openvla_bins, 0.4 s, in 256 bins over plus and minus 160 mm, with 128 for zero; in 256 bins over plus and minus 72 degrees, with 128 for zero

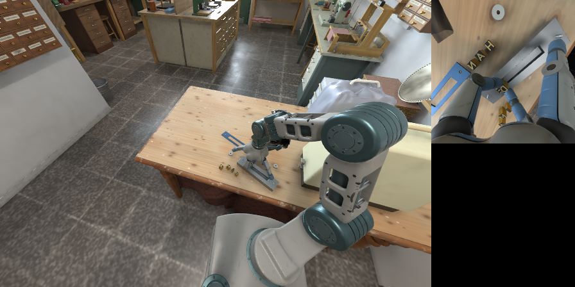R 180 101 768, 0 61 79, -69 57 -44, 13, tips 0 -15 157, 114 0 146, 0 17 157, -114 0 146. Camera 722, 0 -61 -79

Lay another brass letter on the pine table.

113 95 124 128 128 128 0 128 128 128 123 128 132 128 128 128 134 128 132
